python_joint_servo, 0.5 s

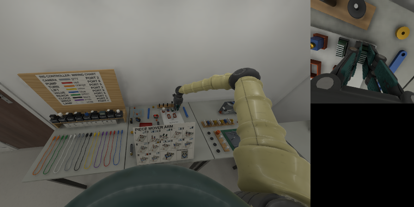R joints 97 32 41 76 -68 -49 28, 854 -298 38, 0 0 -100, 9 -100 0, 13. Torso joints 780. Base. Head -5 45. Camera 132 -8 851, 70 -6 -71, -9 -100 0
arm.servo_j([1.693, 0.550, 0.718, 1.321, -1.196, -0.851, 0.487])
arm.gripper.move(0.013)
torso.move(0.780)
base.move(0.000, 0.000, 0.000)
head.move(-0.089, 0.786)

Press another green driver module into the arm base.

arm.servo_j([1.673, 0.543, 0.716, 1.301, -1.189, -0.844, 0.476])
arm.gripper.move(0.000)
